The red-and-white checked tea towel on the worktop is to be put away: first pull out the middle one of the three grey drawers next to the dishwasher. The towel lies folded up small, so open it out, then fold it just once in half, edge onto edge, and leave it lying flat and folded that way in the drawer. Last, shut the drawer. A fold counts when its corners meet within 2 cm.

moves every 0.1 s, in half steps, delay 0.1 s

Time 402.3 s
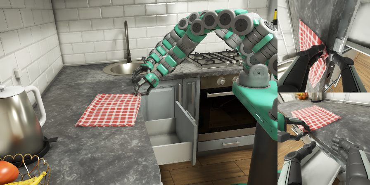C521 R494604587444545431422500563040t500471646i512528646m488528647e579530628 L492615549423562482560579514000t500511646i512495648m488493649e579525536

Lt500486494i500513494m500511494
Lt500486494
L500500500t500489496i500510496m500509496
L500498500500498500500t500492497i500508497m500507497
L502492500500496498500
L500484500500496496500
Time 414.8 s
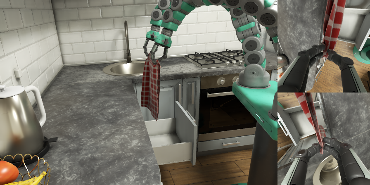C521 R516573599474596495404474511000t500493647i512506647m488505648e587484576 L523573546465593496590535524000t500509646i512496648m488495647e585490502

R541602510503502484500 L542602504501496484500
R540602506503502486500 L540602500501498486500e478540505
R538598504501500486500 L540600502501500486500
R536592506501500488500 L538594500501500486500
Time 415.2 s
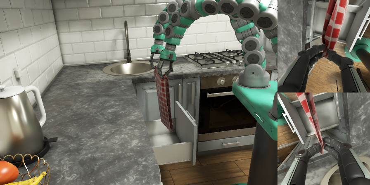C521 R525595601485599498402485512000t500493647i512506647m488505648e581493576 L532595548475597497593525527000t500509646i512496648m488495647e581499504

R532580504501502490500 L534580500501502488500
R522558503502502494500 L524560499502502492500
R512536503502500496500 L514538497500500496500
R506516502500500498500
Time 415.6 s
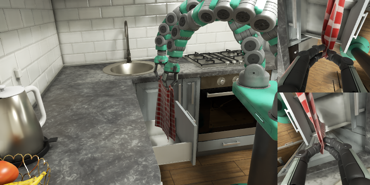C521 R531609602491600499401491512000t500493647i512506647m488505648e578498577 L538609548482598498595518526000t500509646i512496648m488495647e578505505

hold
L500502496
hold
hold
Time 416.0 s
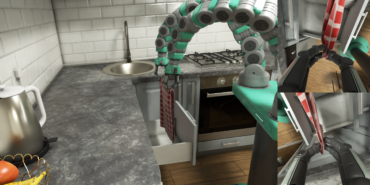C521 R532611602492600499401492511000t500493647i512506647m488505648e578499577 L539611549482598498595518527000t500509646i512496648m488495647e578506505

hold
hold
hold
R500502500
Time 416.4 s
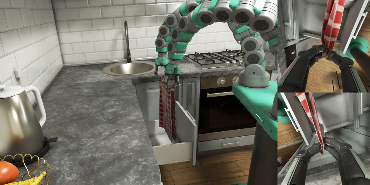C521 R532611602492600499401492511000t500493647i512506647m488505648e578499577 L539611549483598498595517527000t500509646i512496648m488495647e578506505

hold
hold
hold
hold
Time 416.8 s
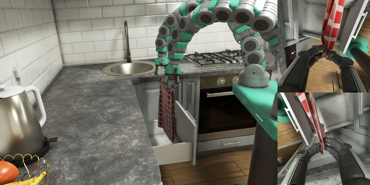C521 R532611602492600499401492511000t500493647i512506647m488505648e578499577 L539611549483598498595517527000t500509646i512496648m488495647e578506505

hold
hold
hold
hold
